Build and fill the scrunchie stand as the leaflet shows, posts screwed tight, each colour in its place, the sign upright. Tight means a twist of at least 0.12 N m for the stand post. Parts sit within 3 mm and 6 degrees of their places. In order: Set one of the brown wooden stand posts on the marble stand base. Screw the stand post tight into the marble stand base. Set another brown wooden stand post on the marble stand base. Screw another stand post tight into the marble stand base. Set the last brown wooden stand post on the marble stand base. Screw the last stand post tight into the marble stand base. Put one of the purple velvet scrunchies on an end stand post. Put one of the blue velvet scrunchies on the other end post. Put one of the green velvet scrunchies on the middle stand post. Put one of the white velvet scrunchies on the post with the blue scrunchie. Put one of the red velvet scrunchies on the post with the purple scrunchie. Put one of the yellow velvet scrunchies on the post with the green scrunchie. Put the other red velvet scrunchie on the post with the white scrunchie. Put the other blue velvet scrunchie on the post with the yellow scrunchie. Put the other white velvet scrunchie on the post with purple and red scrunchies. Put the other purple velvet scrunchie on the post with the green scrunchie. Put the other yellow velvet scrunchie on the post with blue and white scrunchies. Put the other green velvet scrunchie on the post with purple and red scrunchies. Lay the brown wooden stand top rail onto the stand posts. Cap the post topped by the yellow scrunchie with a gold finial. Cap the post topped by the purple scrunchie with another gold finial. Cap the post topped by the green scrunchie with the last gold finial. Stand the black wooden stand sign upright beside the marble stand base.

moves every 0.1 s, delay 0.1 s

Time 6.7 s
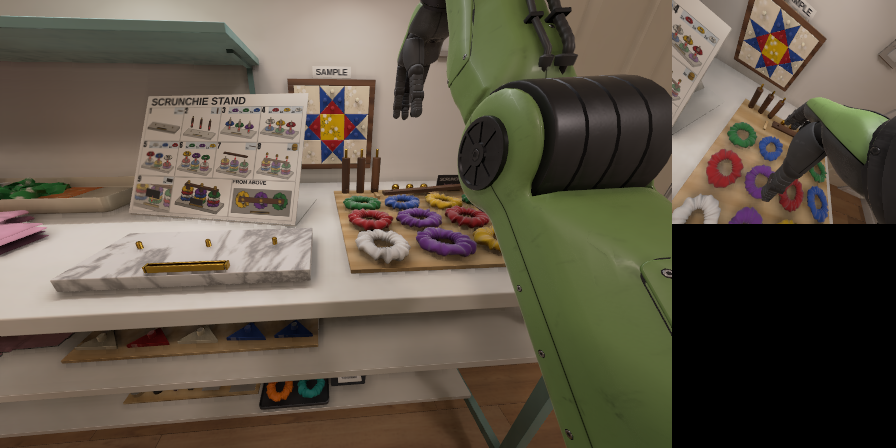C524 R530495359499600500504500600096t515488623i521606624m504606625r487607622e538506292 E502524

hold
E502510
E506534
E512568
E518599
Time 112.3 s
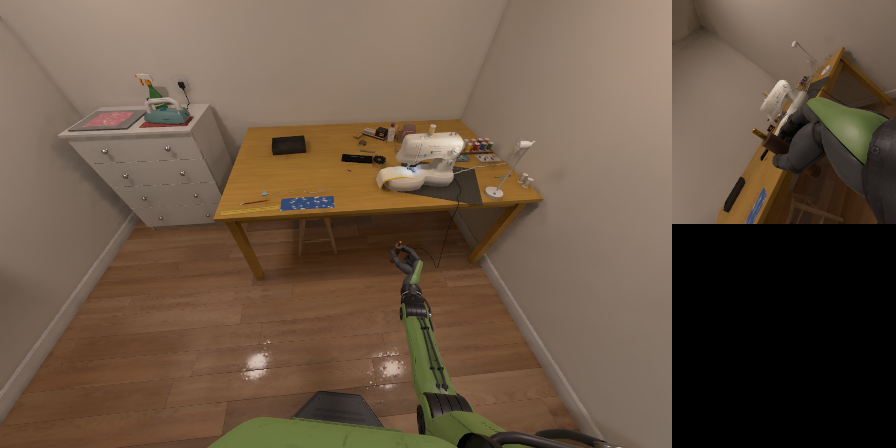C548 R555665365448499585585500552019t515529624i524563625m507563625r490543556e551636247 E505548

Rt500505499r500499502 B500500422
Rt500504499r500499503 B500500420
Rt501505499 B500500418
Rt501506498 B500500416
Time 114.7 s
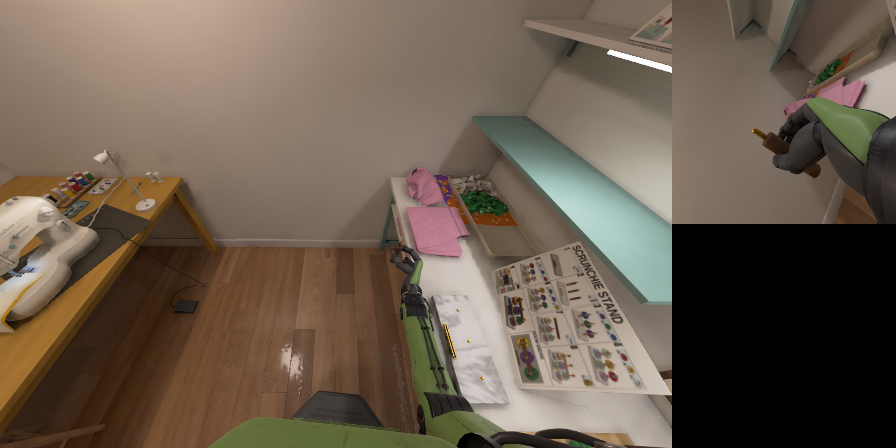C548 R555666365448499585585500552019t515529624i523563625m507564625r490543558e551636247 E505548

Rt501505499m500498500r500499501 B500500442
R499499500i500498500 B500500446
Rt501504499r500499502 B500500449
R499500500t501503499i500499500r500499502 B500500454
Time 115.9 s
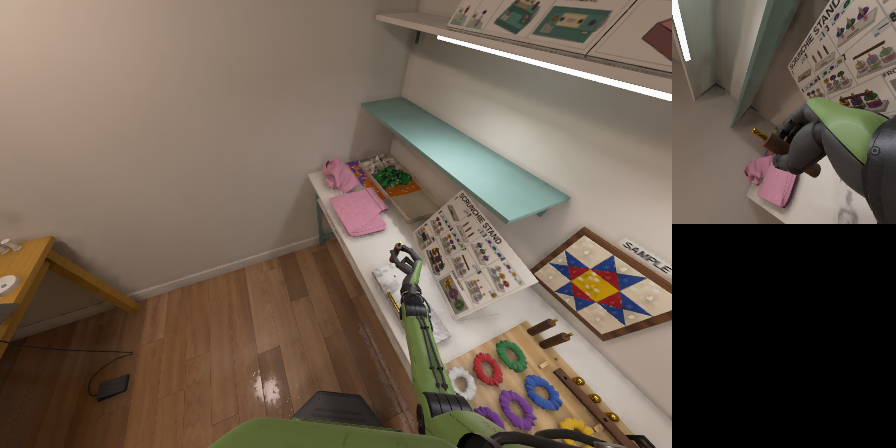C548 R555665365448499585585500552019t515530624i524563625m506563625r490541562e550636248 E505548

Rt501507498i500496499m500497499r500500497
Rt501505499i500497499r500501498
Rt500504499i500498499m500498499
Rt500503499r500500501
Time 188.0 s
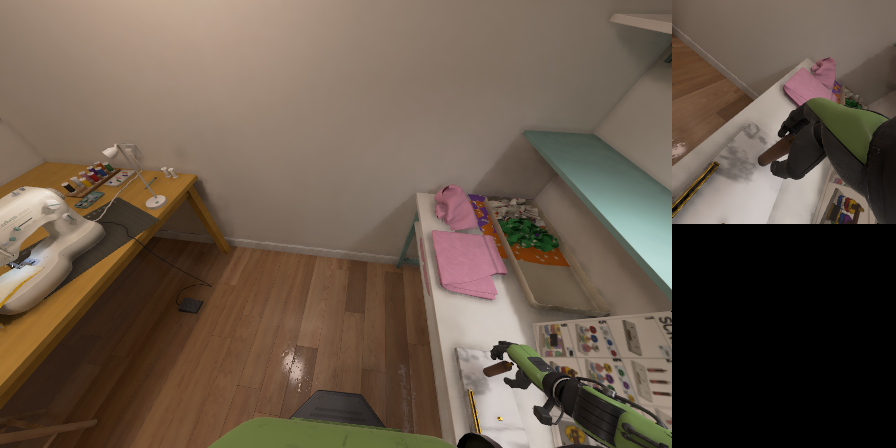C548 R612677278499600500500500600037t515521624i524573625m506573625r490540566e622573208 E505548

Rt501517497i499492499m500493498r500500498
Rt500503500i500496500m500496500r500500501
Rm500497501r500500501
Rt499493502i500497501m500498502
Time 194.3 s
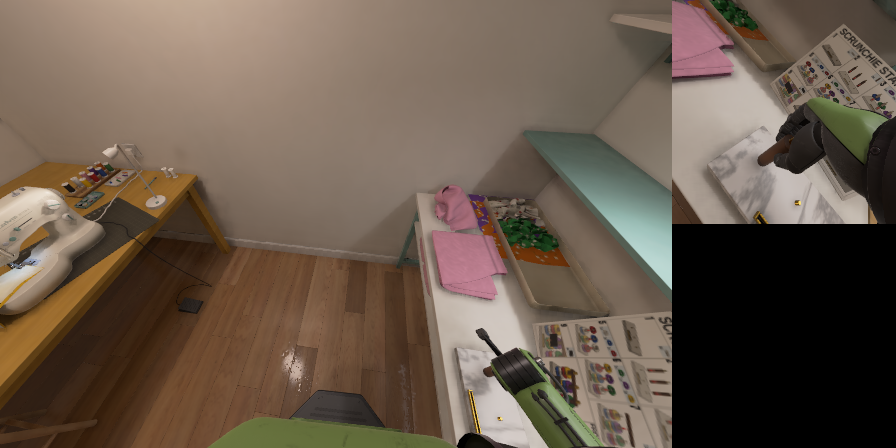C548 R612677278499600501599501516017t515531624i524563625m507563625r490543556e597611201 E505548

R500500499500518500500t501510497i499494498
R500500499500518500500
R500500499499518500500m500497499
R499499499499518500500t502511497m500496499
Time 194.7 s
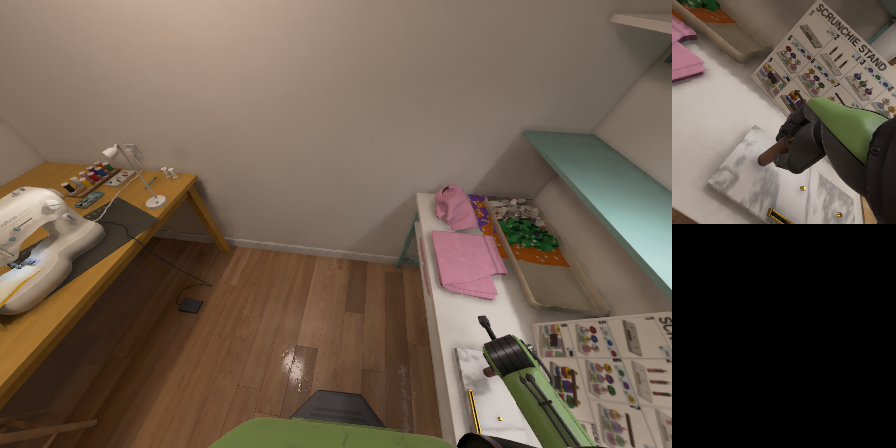C548 R612677278499600501599501490017t515531624i524563625m506563624r490543556e593617207 E505548

R499499500500518499500
R499499500500518499500t502512496i498493498m500495498
R500499500500518499500
R499500500499517499500t501511496m500496498
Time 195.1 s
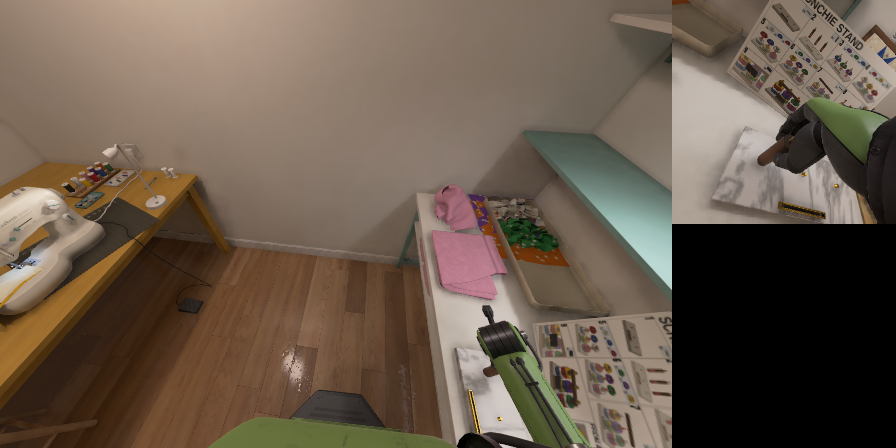C548 R612677278500600501593500464017t515532624i524564625m506563625r490543556e590621213 E505548

R499500500499514499500
R499499499500509499500t501513496i499492498m500495498
R500499499500505499500t501514496i499491498
Rt502515495i498490497m500494497
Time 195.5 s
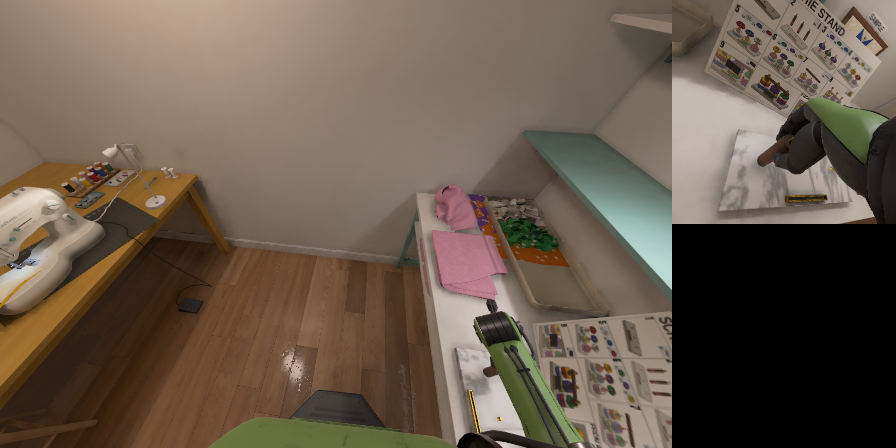C548 R612677278501600500587499450017t515532623i524563625m506563625r490543556e588623216 E505548

Rt502516495i498490497m500493498
Rt502515495m500494498
Rt501511497i499493498m500496499
Rt500504499i500498499m500499499
Rt500499500i500501500m500501500
Rt500498500i500502500m500502500
Rt500497500i500503500m500504500
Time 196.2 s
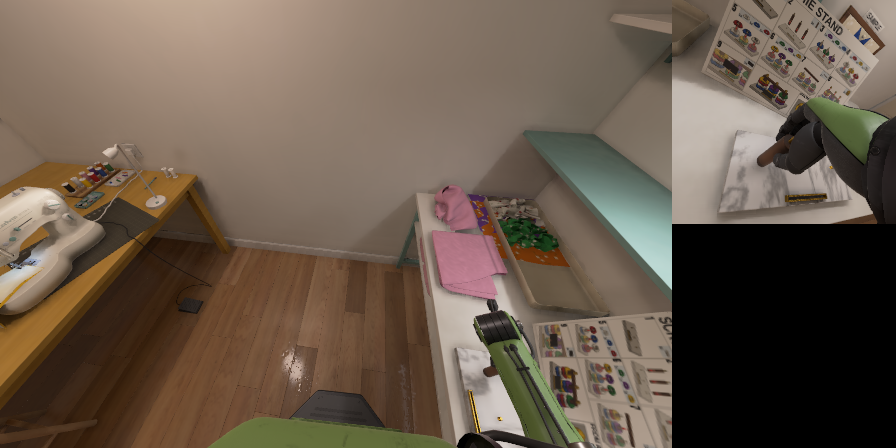C548 R612677278501600500586499450019t515530624i524565625m506563625r490543556e588623217 E505548

Rt500496500i500504500m500505500
Rt500492500i500508500m500508500r500498504
Rm500507500r500497506
Rt500494500r500497507
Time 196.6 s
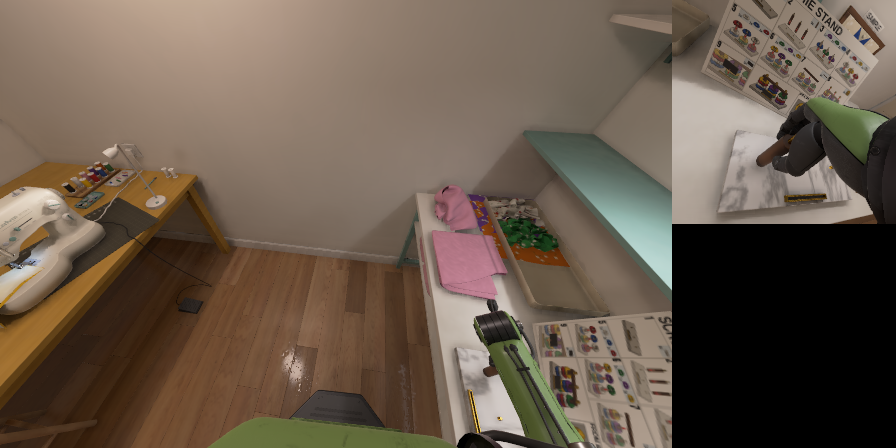C548 R612677278501600500586499450031t515524624i524571625m506570625r490541558e588623217 E505548

Rr500499506
hold
Rt500499501m500501501r500501503
R499500500500499500500
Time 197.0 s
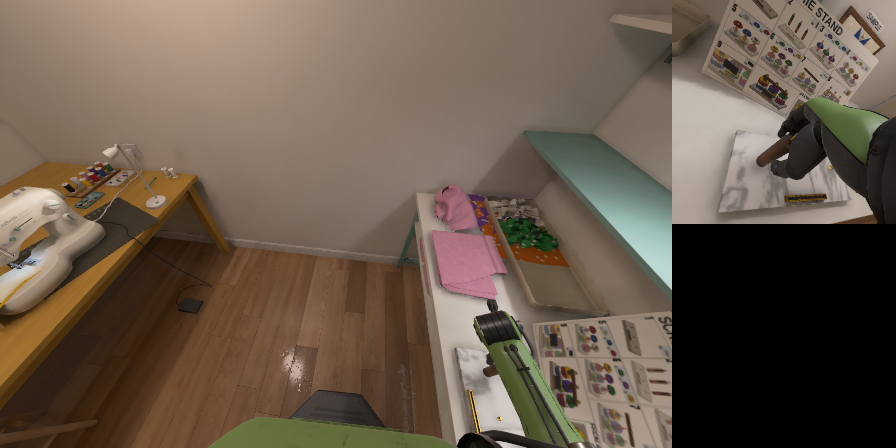C548 R612677278501600500586499450038t515520624i524574625m506573625r490540565e588623217 E505548

R499500500500496500500
R500500500500492501500
R500500500500487501500
R500501499501483501500
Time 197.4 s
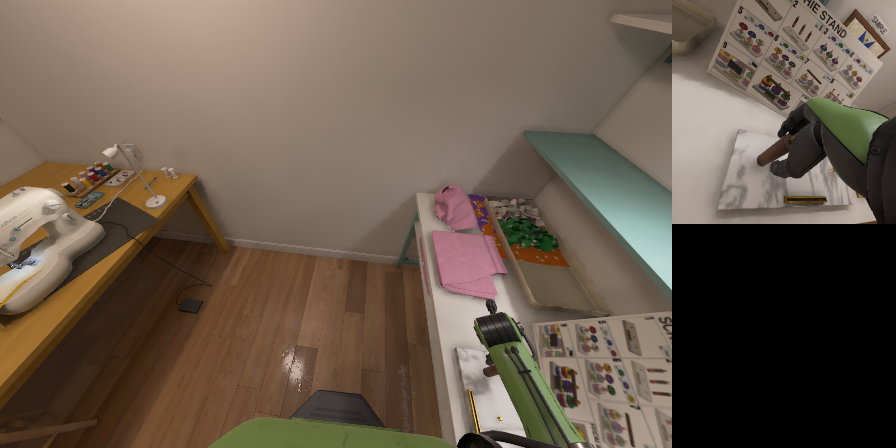C548 R612677278500600500590500457040t515519625i524574625m506574626r490540566e589622214 E505548

R500500499501480501500
R500500500500480500500
R500500500500480500500
R500500500500480500500
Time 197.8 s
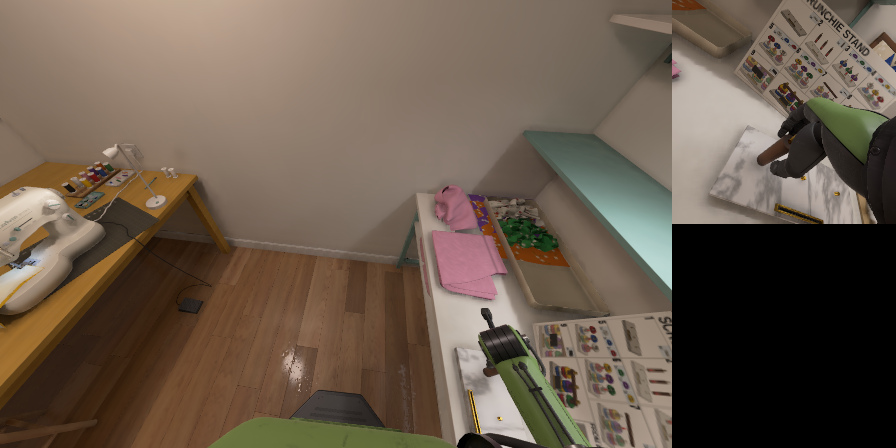C548 R612677278499600500599501484039t515519625i524574625m506574626r490540566e593617207 E505548

R500501500500480500500
R500501500500480500500
R499500500501480499500
R500500500501480499500
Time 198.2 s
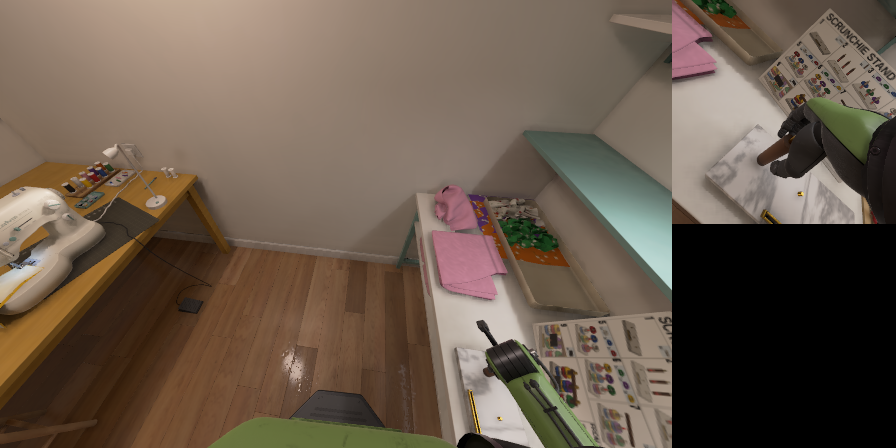C548 R612678278499600500599501514039t515519625i524574625m506574626r490540566e598611201 E505548

R500501500500480499500
R500501500500480499500
R500500500501480499500
R500500499501480500500
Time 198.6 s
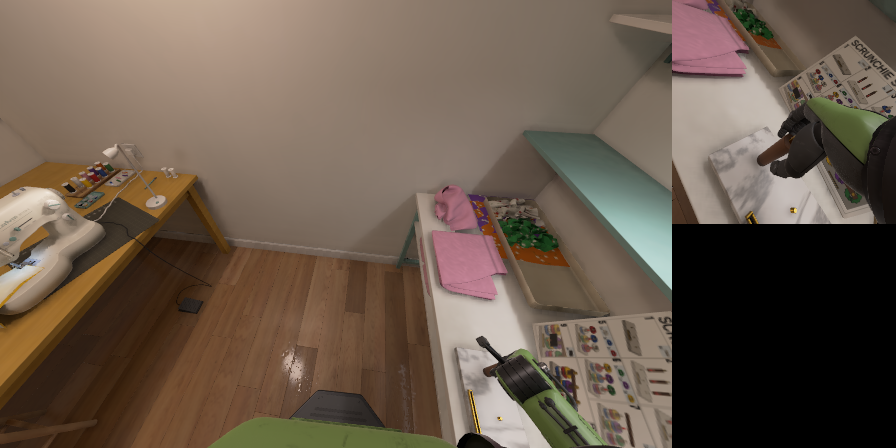C548 R612678278500600500590500543039t515519625i524574625m506574626r490540566e603603198 E505548

R500500499501481500500
R500500499500481500500
R500499500500480500500
R501499500500480500500
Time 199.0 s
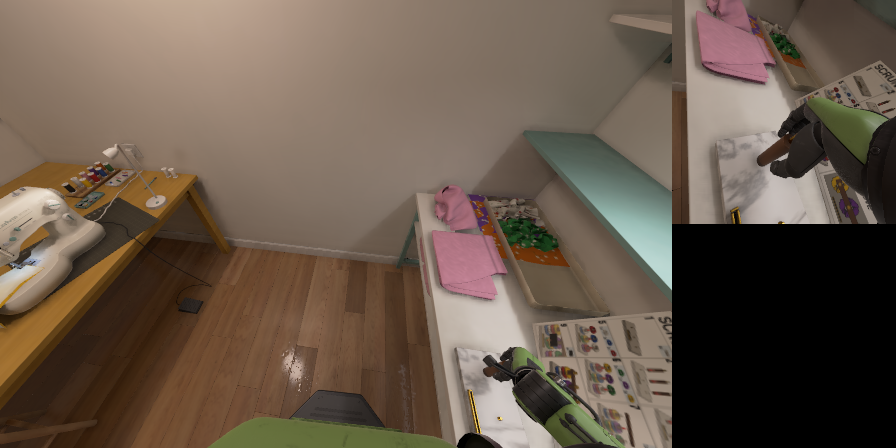C548 R612678278500600501574499567039t515519625i524574625m506574626r490540566e610592197 E505548

R501500500499480500500
R500500500499480501500
R500500501499480501500
R500501501499480501500
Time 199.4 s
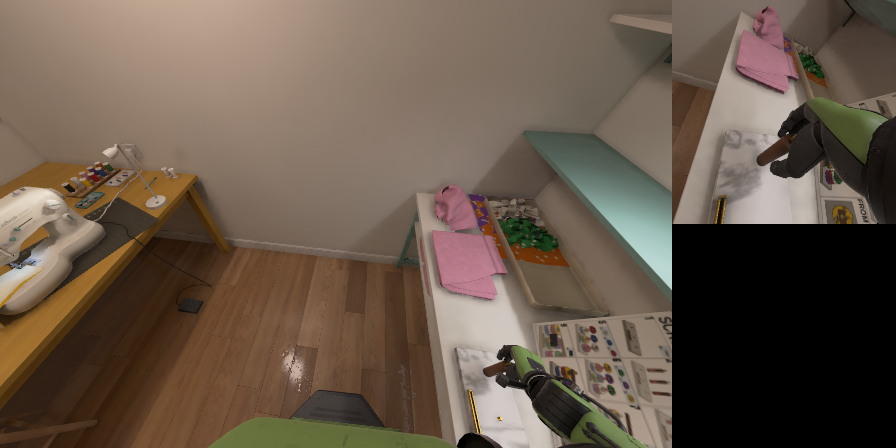C548 R612678278500600500551500586039t515519625i524574625m506574626r490540566e616583201 E505548

R500501501499480500500
R500501500499481500500
R500500500500481500500
R500500501501481500500
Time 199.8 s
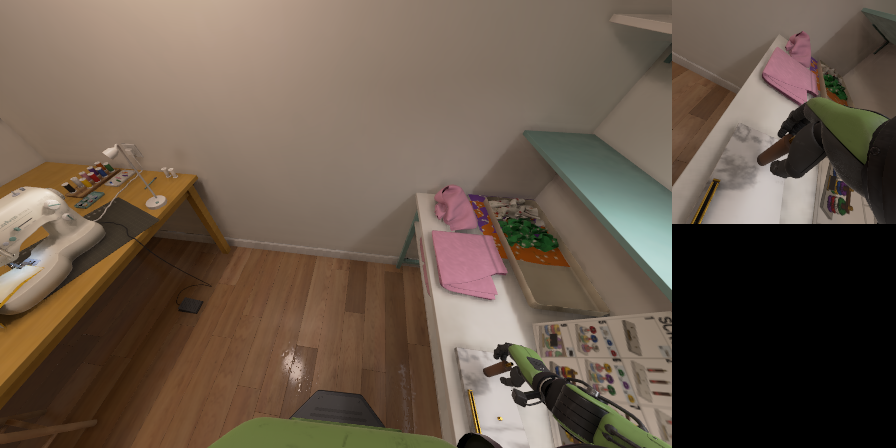C548 R612678278500600499524501597039t515519625i524574625m506574626r490540566e620576205 E505548

R500500500501484500500
R500500500501489500500
R500500501501495500500
hold
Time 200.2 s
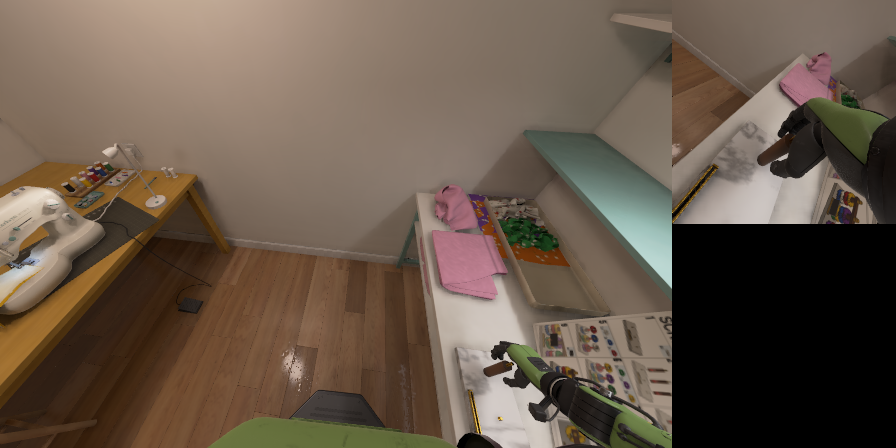C548 R612677278500600500503500600039t515519625i524574625m506574626r490540566e621574207 E505548

hold
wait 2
Rt500505500i500496500m500495500
Rt500509500i500492500m500491500
Rt501513497i499494499m500494498r500500499
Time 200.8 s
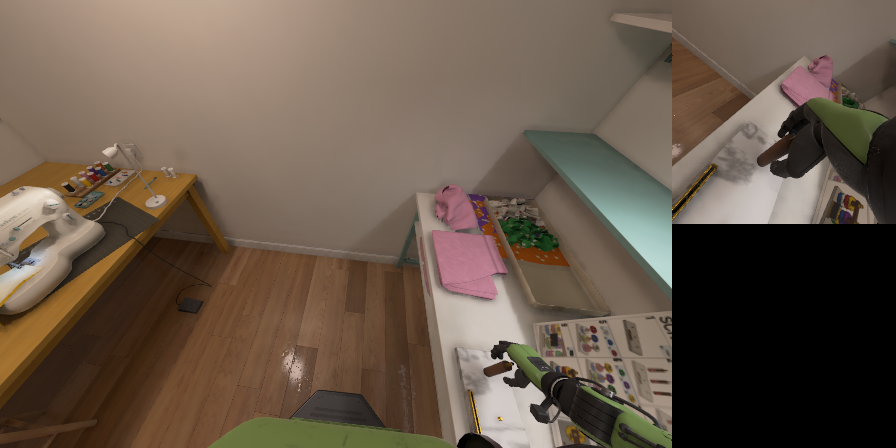C548 R612678278500600501503499600035t515522625i524572625m506572626r490540566e621575206 E505548

Rt500503500i500497500m500497500r500499500
Rt500503500i500495500m500496500r500500501
Rt501510498i499495499m500494499r500500499
Rt503528489i498486495m500486494r500500497
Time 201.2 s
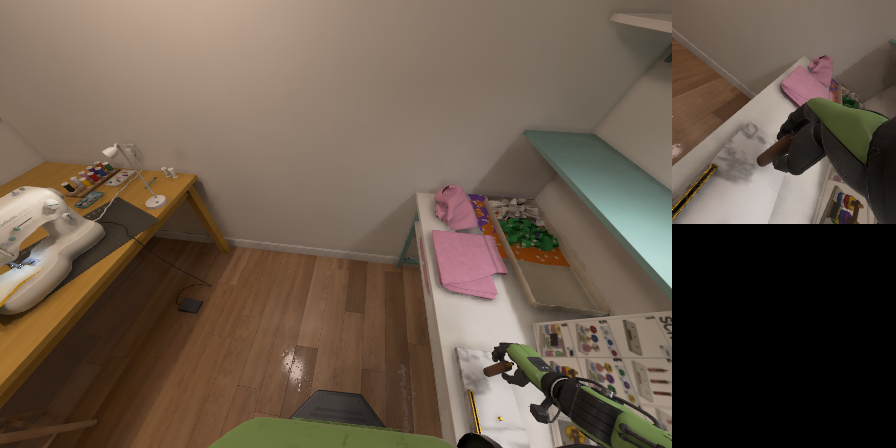C548 R612678278500600501504499600022t515528624i524565625m506565625r490540566e621575206 E505548

Rt504533485i497484494m499484492
R500499500t502524491i498488496m500491496r500500497
Rt502519494i499490498m500493498r500500497
Rt502520493i499488497m500492497
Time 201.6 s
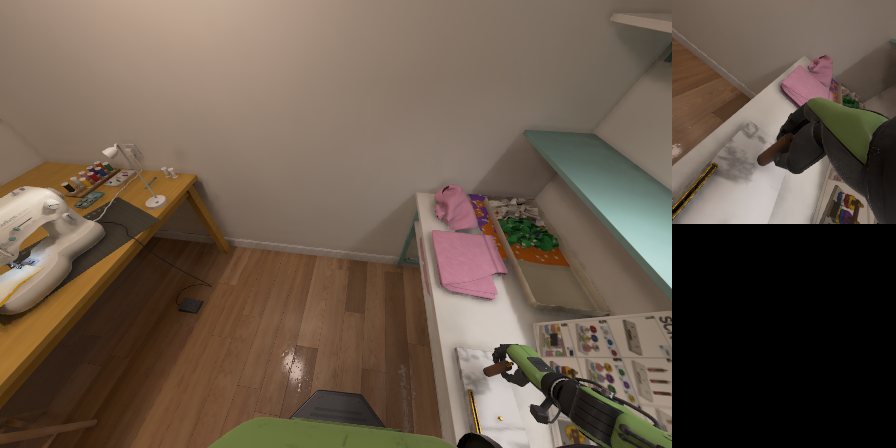C548 R612678278500600501504499600016t515532623i523564625m506561624r490540562e621575206 E505548

Rt501512496i499492498m500496499r500500497
Rt500510497i499495498m500497499r500501497
Rt500507498i499496499m500499500
Rt500506499r500501498
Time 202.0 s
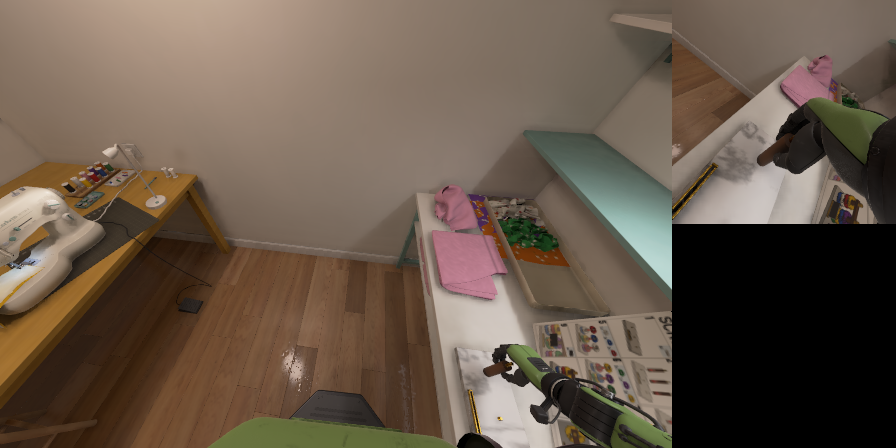C548 R612678278500600501504499600017t515531624i524564625m506561624r490541559e621575206 E505548

Rr500501498
Rt500507498
R499500500t500509498i499494499m500497499r500501499
Rt500508498i499495499m500498499r500501499
hold
Rt500507499
R499499500500502500500t500506499i500496499m500499500r500500501
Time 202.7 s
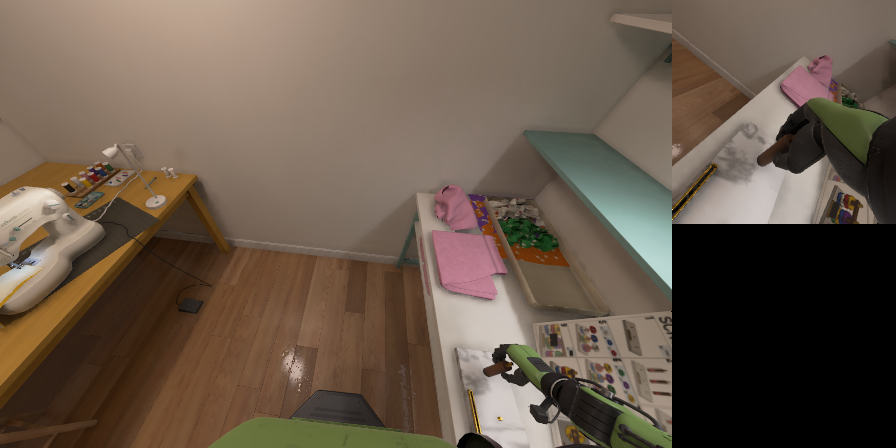C548 R612678278500600501504499600017t515530624i524564626m506561624r490543556e621575206 E505548

R499499501499505500500
R499500501499510501500t500505498i500497499r500500502
R500500501499515501500t501504499m500499500r500499502
R500499500499519500500r500499502
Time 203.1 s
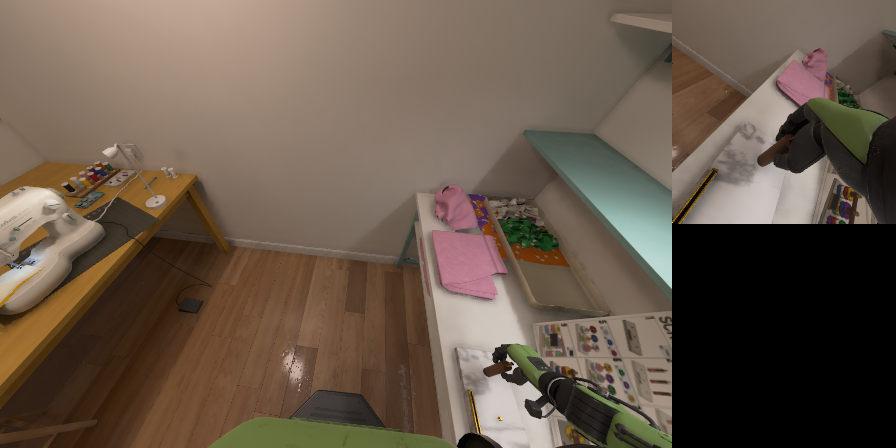C548 R612678278499600500518500598018t514530624i524563625m506562625r490542558e620576205 E505548

R500499499499520500500r500499502
R500500499500520500500t503506499
R499500500501520499500
R499499500501520499500
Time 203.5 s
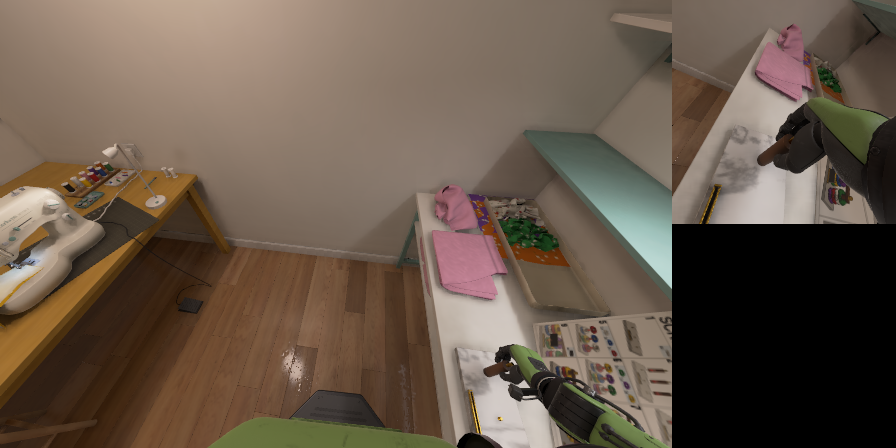C548 R612677278499600500546501589018t514530624i524564625m506562625r490541560e617582201 E505548

R499500499501519499500
R499500500501519500500
R499500500501520500500t502503499r500500501
R499500500500520499500
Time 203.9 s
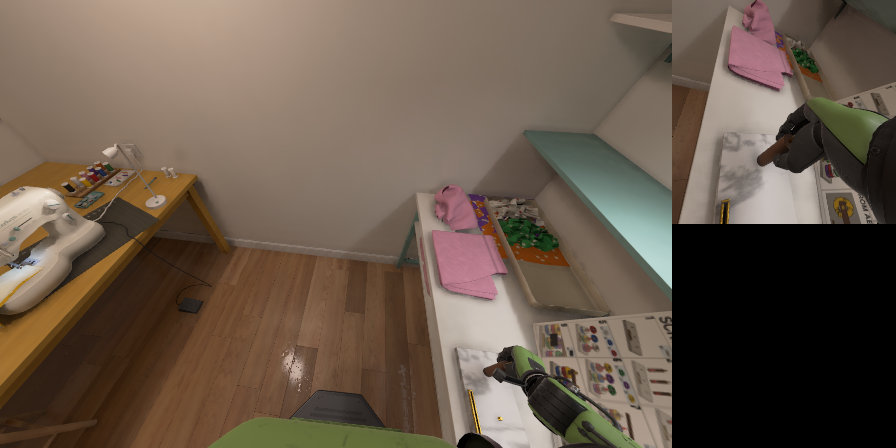C548 R612677278500600501569499572018t515531624i524564625m506562625r490541560e611591198 E505548

R499500500500520499500i499498499
R499500500500517500500t502504499i499497499
R500500500500513500500t502507499i499495499m500497499
R500500500500508500500t502509498i499494499m500496498r500500498
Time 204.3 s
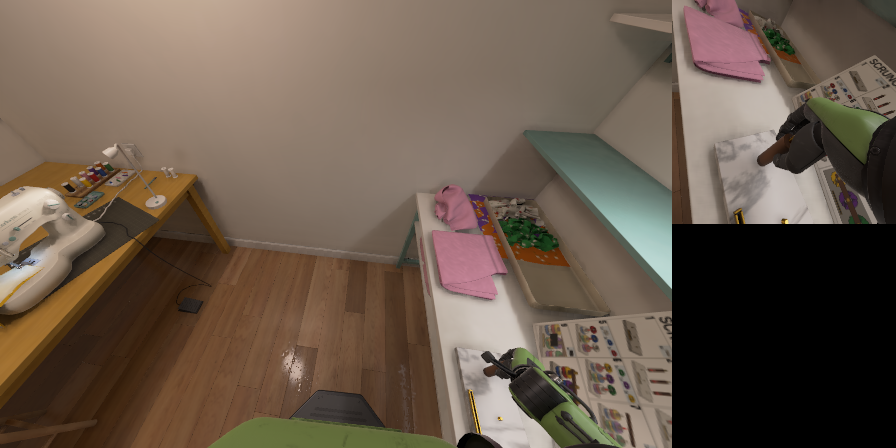C548 R612678278500600501585499553018t515531624i524564625m506562625r490541561e606599197 E505548

Rt502510498i499493499
Rt502508498i499495499r500501497
Rt502506499i499496499m500498499
Rt502504499i499497499
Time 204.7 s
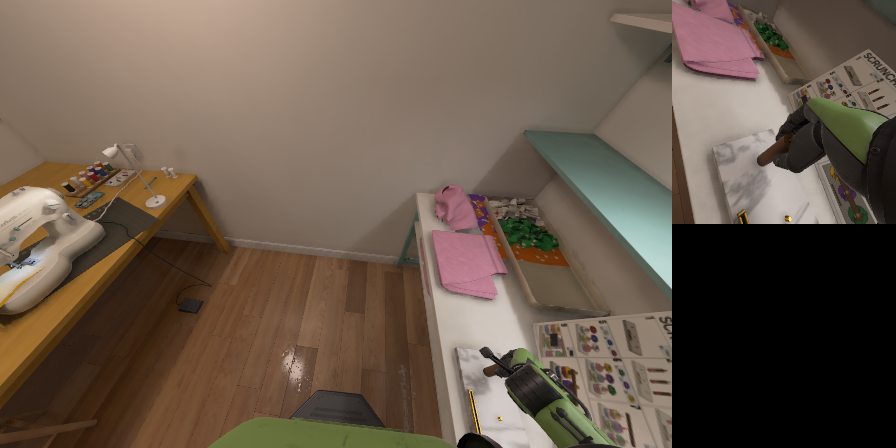C548 R612677278500600501586499550017t515531624i524564626m506562625r490542557e605600197 E505548

Rt502503499m500499500r500500501
Rt502502499i499498499r500499502
Rm501500500r500499503
R500501500t501503499i499497499m500499499r500499503
Rt501507499i499495499m500498499r500500501
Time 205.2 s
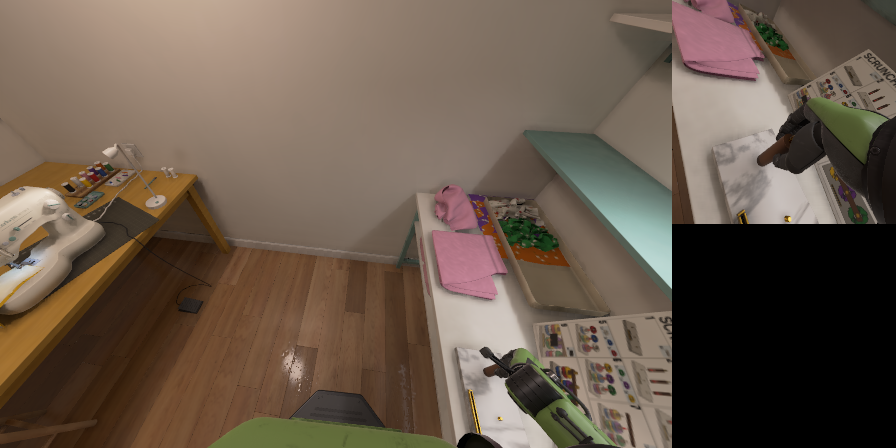C548 R612678278500600501586499550018t516530624i524564625m506562625r490541560e605600197 E505548

R500500500t501511497i499493498m500496498r500501498
Rt502513496i499492498m500495498
R500500501500501500500t502512497r500501497
R500500501500504500500t502511497i499493498m500496499r500501497
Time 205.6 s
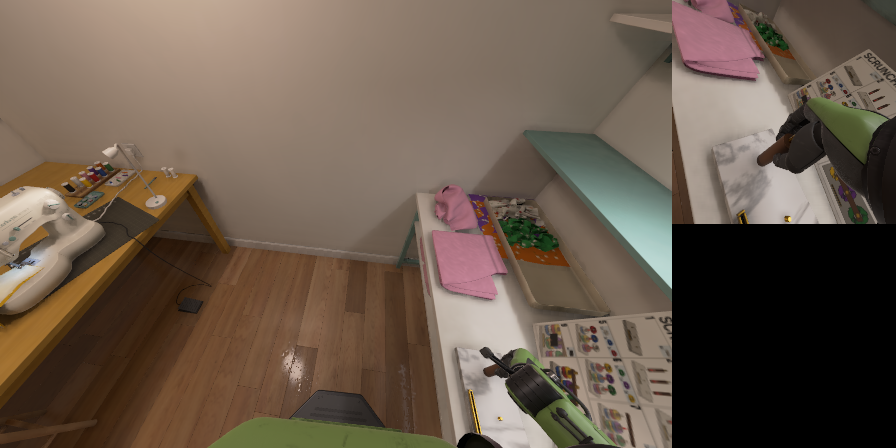C548 R612678278500600501587499550016t515531624i524563625m506561624r490542558e605601197 E505548

R500500501500507500500t502510497m500497499
R500500501499512500500i499494498
R499500501499516500500t502509498i499495499m500498499
R499500501500517501500
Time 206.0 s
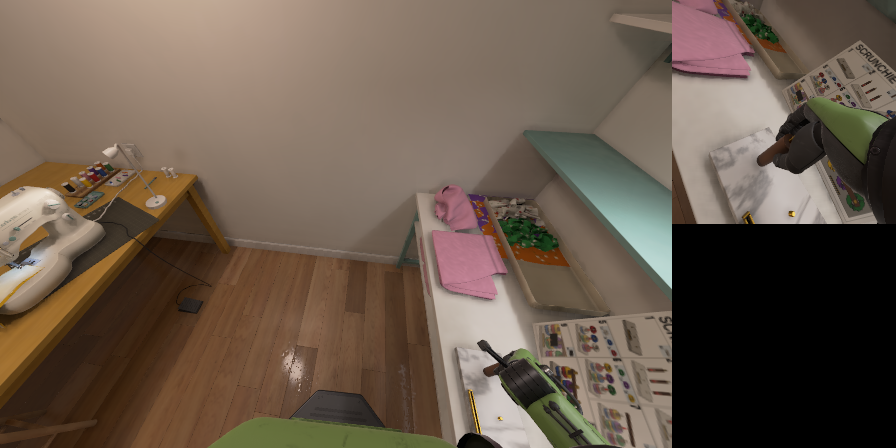C548 R612678278500600500594500535017t515531624i524563625m506561625r490543556e601606199 E505548

R500500501500518501500
R500501501500518501500t503508498
R500501501500518501500t503507498i499496498
R500500501500518500500t503506499i499496499
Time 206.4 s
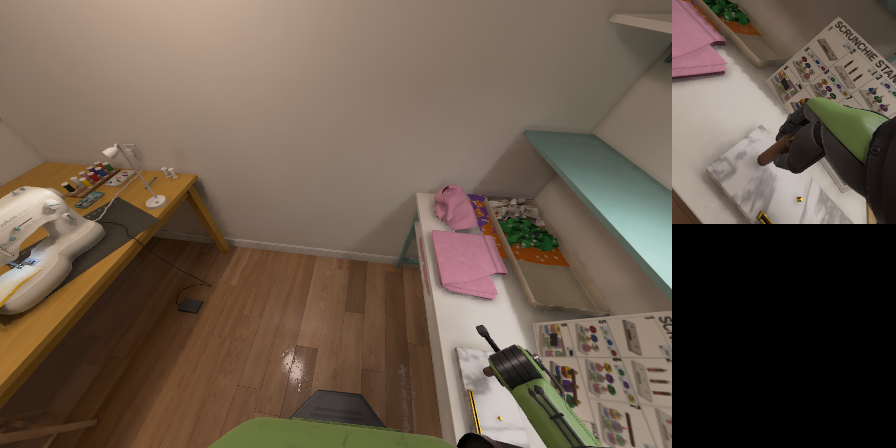C548 R612678279499600501600501510017t515531624i524563625m506562625r490543556e596613203 E505548

R500500500500518500500m500498500r500499501
R500500500500518500500t503508498i499495499m500497499
R500500500499518500500t503509498
R501500501499518500500t503507498m500498499r500501500
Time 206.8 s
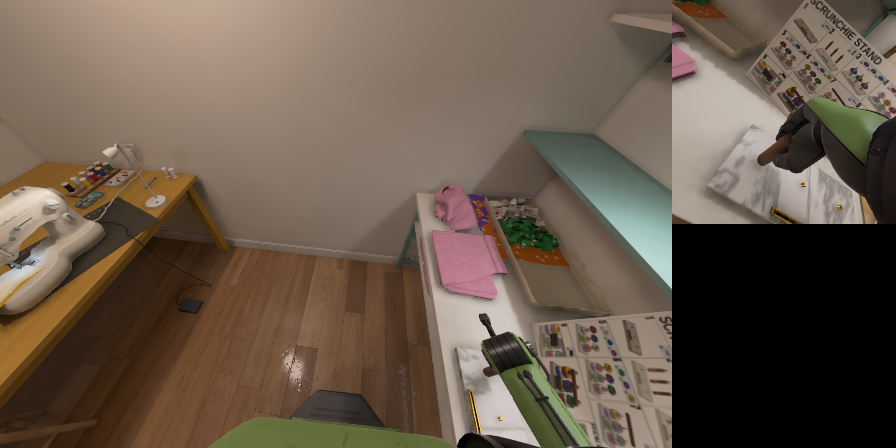C548 R612678278499600501599501483017t515531624i524564625m506561625r490542557e592618208 E505548

R500500501500518499500t502506499i499496499
R500500501500518499500t502505499m500499500r500500501
R500500501500517499500
R501500501499514499500i499497499r500499502
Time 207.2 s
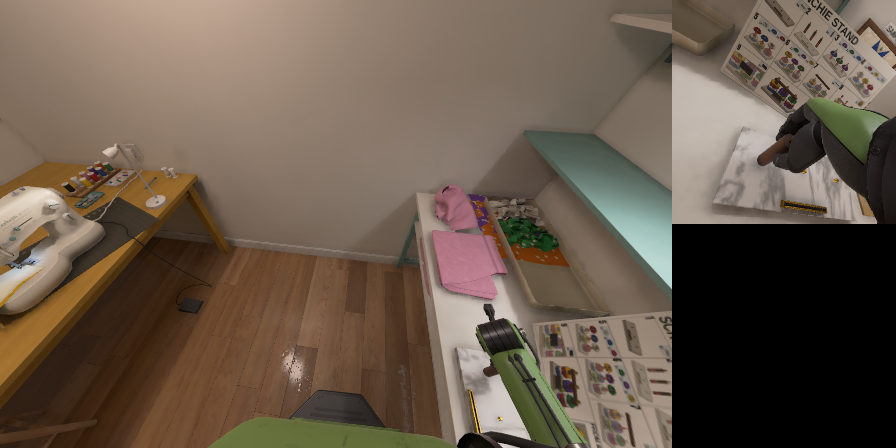C548 R612678278500600501591500458018t515530624i524564625m506562625r490543557e589622214 E505548

R501500501499510499500t503504499
Rt502504499r500499502
hold
hold
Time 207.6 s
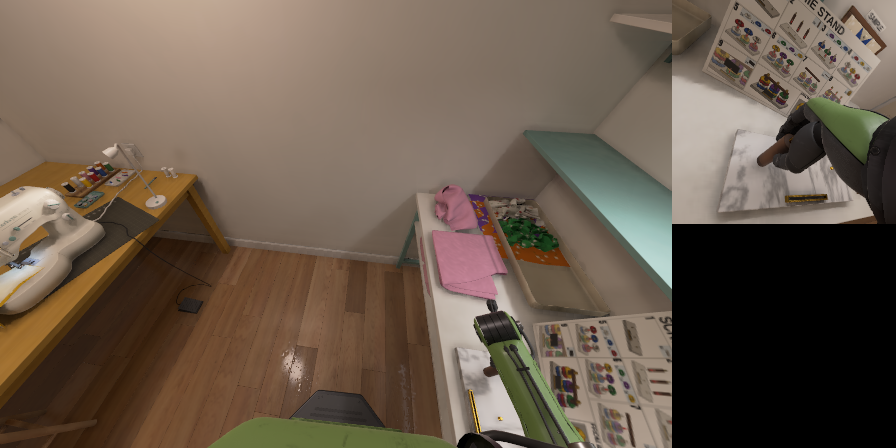C548 R613678279501600500587499450018t515530624i524564625m506562625r490541560e588623217 E505548

Rt501502500i500498500m500499500
Rt500501500i500501500m500501500r500501499
Rt500499500i500502500m500502500
Rt500498500i500503500m500503500
R500500500t501496500i500504500m500504500
Rt501492500i500508500m500509500r500499502
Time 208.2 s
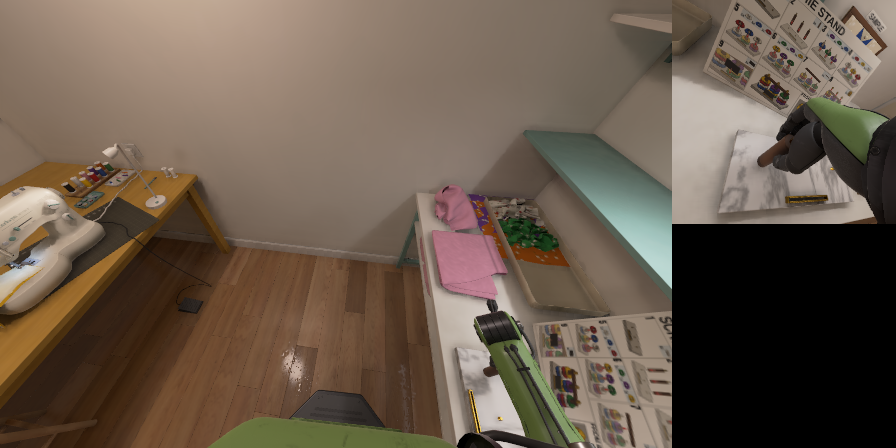C548 R613678279501600500587499451024t515527625i524567625m506565625r490542559e588623217 E505548

Rt500492500m500509500r500498504
Rr500499505
Rt500498500r500499505
hold
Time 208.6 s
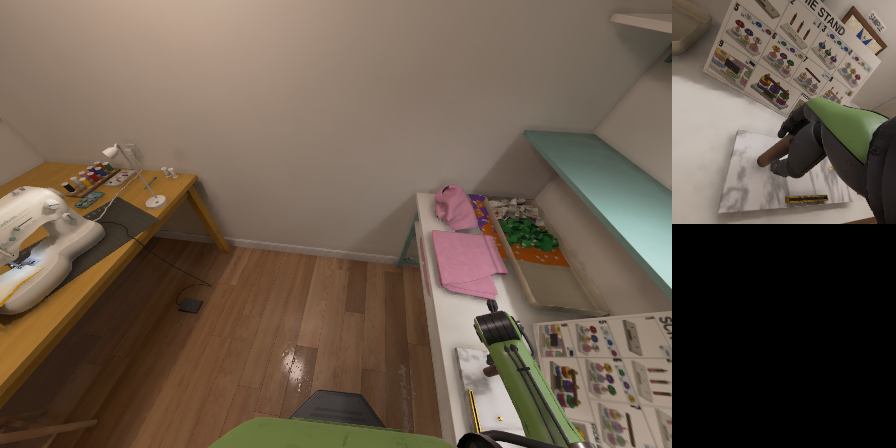C548 R613678278501600500587499451039t515520625i524573625m506574625r490541564e588623217 E505548

hold
Rr500500501
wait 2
R500500500500499500500
R500500500501495500500
R500500500501490501500
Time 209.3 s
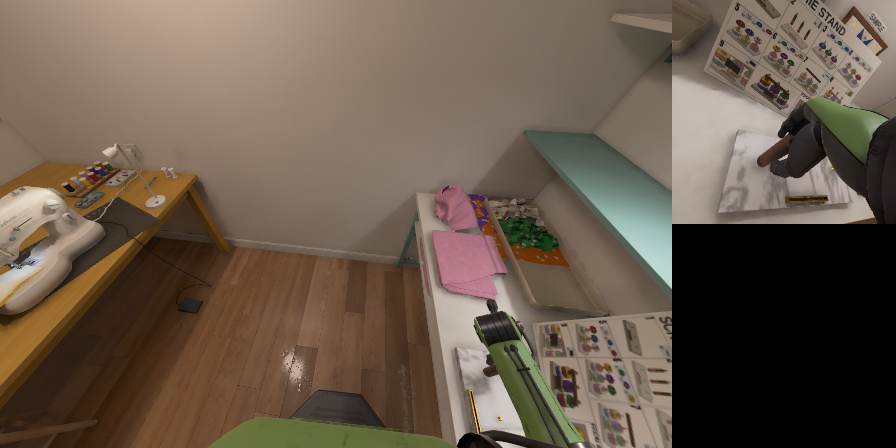C548 R613678278501600500588499453039t515520625i524573625m506574625r490540566e589623216 E505548

R499500500500484501500
R500500500500481501500
R500500500500480501500
R500500499500480501500
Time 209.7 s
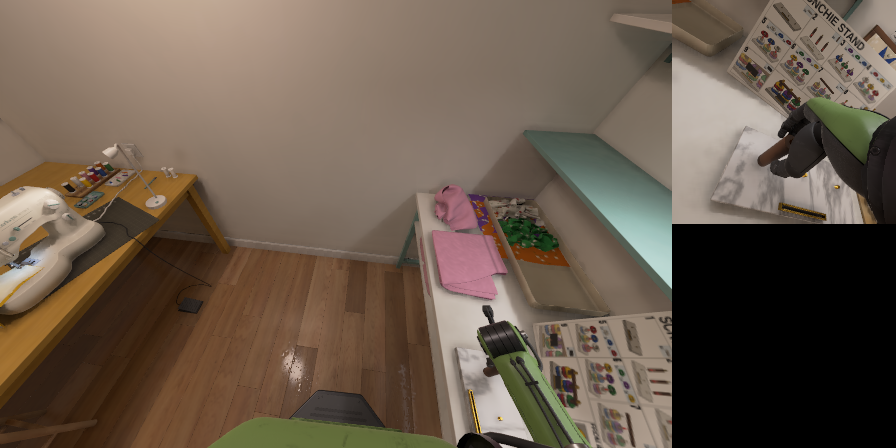C548 R613678279499600500597501477039t515520625i524573625m506574625r490540566e592619210 E505548

R499500499500480500500
R499500500501480500500
R500500500501480500500
R500501499500480500500
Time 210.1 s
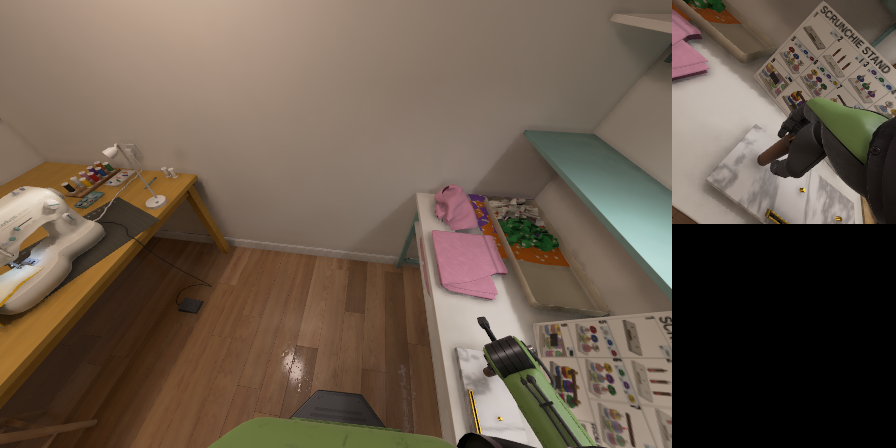C548 R612678278499600500600501507039t515520625i524573625m506574625r490540566e596613203 E505548

R499501500500480500500
R499500500501481500500
R500499500501481499500
R500500500500480499500
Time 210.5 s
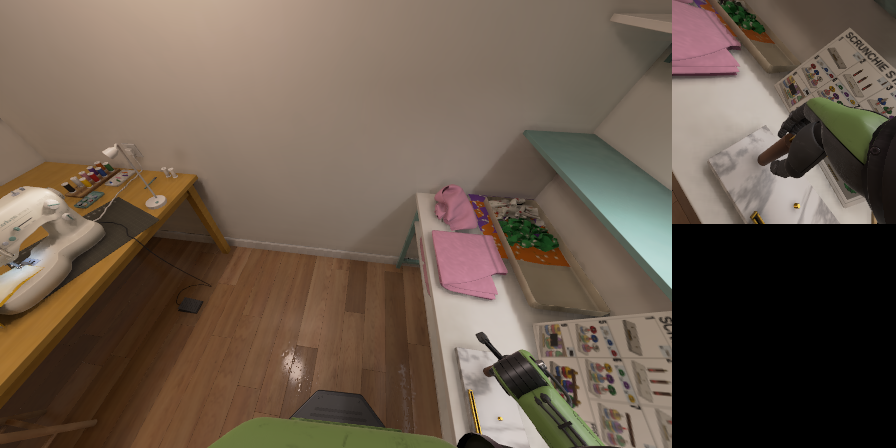C548 R612678278500600500594500535039t515520625i524573625m506574625r490540566e601606199 E505548

R500500500500480500500
R500499499501480500500
R500499499501480500500
R500500500500480500500
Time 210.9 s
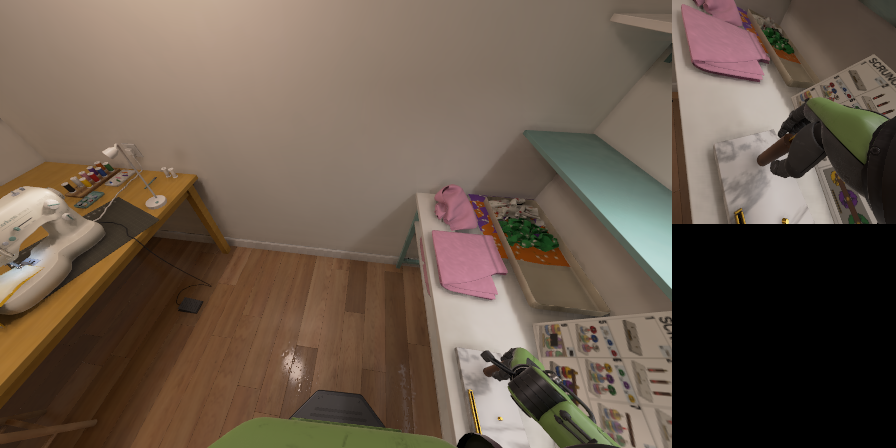C548 R612678278500600501579499562039t515520625i524573625m506574625r490540566e608596197 E505548

R500500500500480500500
R500499500500481501500
R500500500499481501500
R500500500499480500500
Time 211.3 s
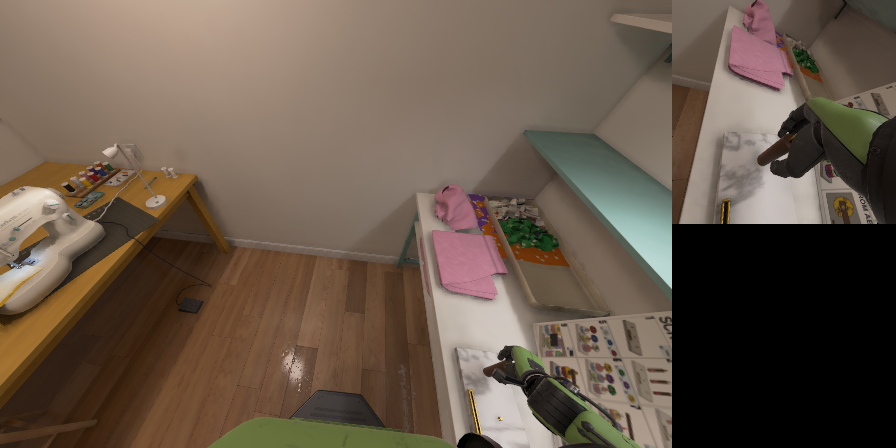C548 R612678278499600500558500582039t515520625i524573625m506574625r490540566e614586199 E505548

R500500500499480500500
R500500501499480501500
R500500501500480501500
R500500500500481500500
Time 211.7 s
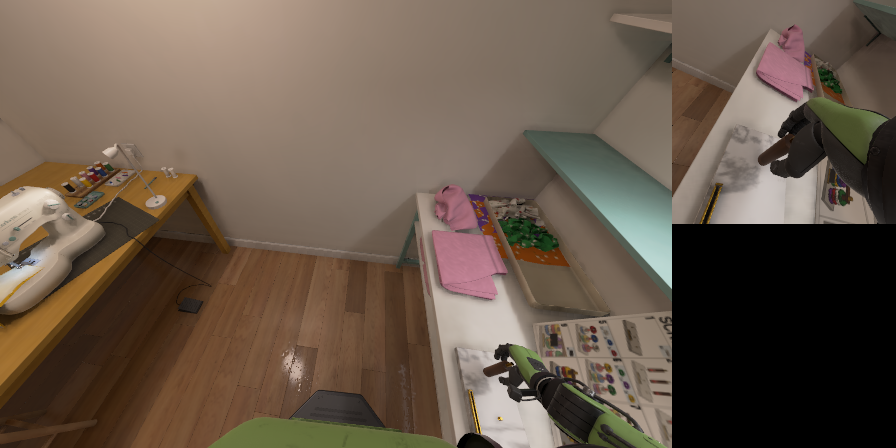C548 R612678278499600499531501595039t515520625i524573625m506574625r490540566e619579203 E505548

R501500500501481500500
R500500500501483500500
R500500500501487500500
R500500500501492500500
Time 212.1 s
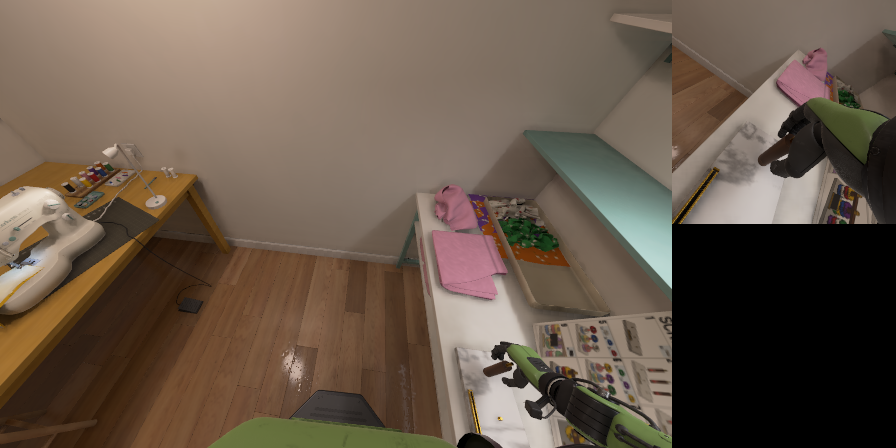C548 R612678278499600500507500600039t515520625i524573625m506574625r490540566e621575206 E505548

hold
hold
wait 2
R499500500
hold
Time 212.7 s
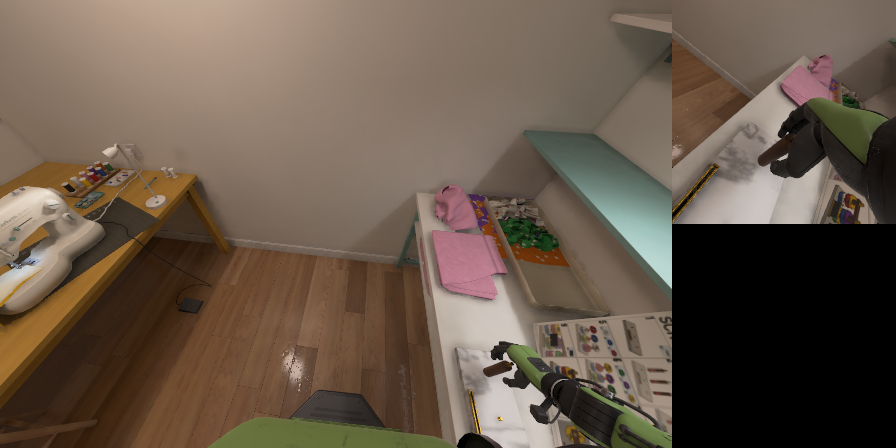C548 R612678278499600501504499600039t515520625i524573625m506574625r490540566e621575206 E505548

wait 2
Rt500509500i500492500m500492500
Rt500506499i500498500m500498500
Rt501520495i499491498m500491497r500500498
Rt500505500i500495500m500495500r500500501
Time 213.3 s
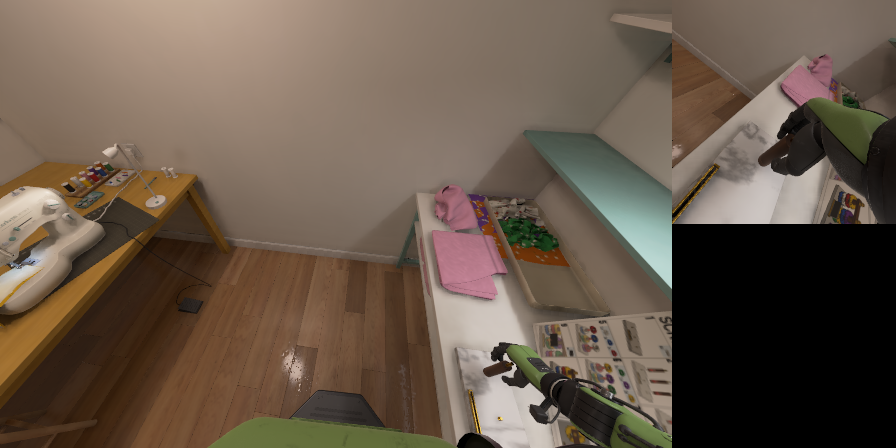C548 R612678278499600501504499600028t515526624i524569625m506570625r490540566e621575206 E505548

Rt500501501i500496501m500496501r500500501
Rt500493502i500503501m500498502r500500501
Rt501512496i499495498m500496498r500500499
Rt503527489i498487495m499489494r500500497
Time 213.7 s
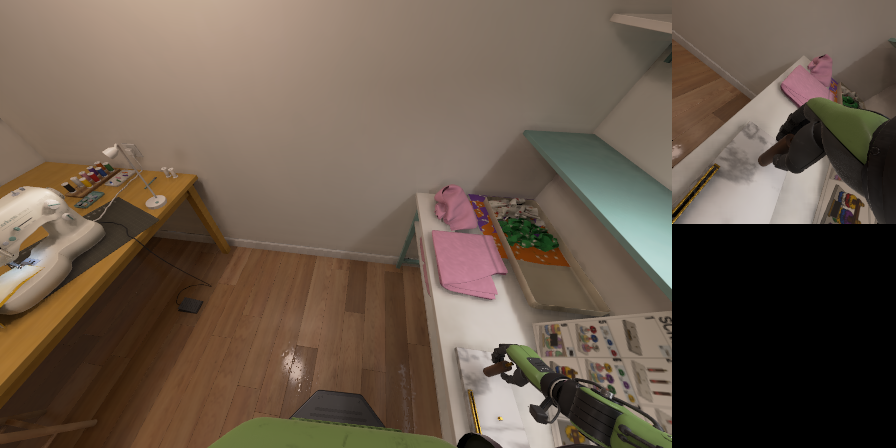C548 R612678278499600501504499600023t515528625i524566626m506565626r490540566e621575206 E505548

Rt503531487i498485495m499488493r500500497
Rt502522492i499489497m500490496r500500497
Rt501517494i499490497m500492497r500500497
Rr500500497
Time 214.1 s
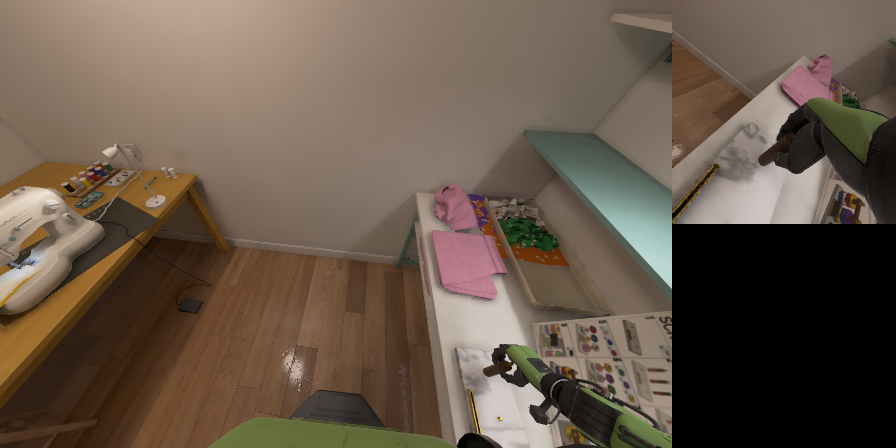C548 R612678278499600501504499600016t516533623i524564625m506563624r490540563e621575206 E505548

Rt501516495i498491498m500493498r500500497
R499500500499503500500i498492498r500500497
R500500500499508500500t501515495
R500500500499513500500t501514496m500494498r500501497
